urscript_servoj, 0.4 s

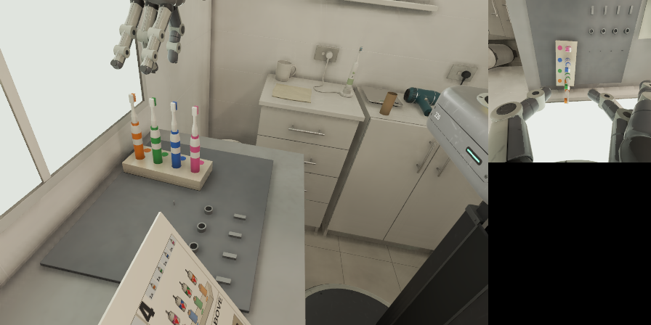R joints 22 43 14 73 -28 76 -117, 706 -146 337, 1 5 -100, 7 100 5, 68, tips 0 -47 175, 30 122 159, 0 45 178, -30 120 161. Torso joints 905. Base. Camera 429 451 523, 9 -81 -58, -98 -18 10
servoj([0.3882, 0.7545, 0.2362, 1.2793, -0.4915, 1.3229, -2.0381])
rq_move(141)
set_thumb([0.000, -0.047, 0.175])
set_index([0.030, 0.122, 0.159])
set_middle([0.000, 0.045, 0.178])
set_ring([-0.030, 0.120, 0.161])
set_torso([0.905])
set_base([0.000, 0.000, 0.0000])

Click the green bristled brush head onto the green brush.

servoj([0.3922, 0.7318, 0.2370, 1.2950, -0.4934, 1.3408, -2.0463])
rq_move(138)
set_index([0.030, 0.125, 0.157])
set_middle([0.000, 0.046, 0.178])
set_ring([-0.030, 0.125, 0.157])
set_base([0.000, 0.000, 0.0004])
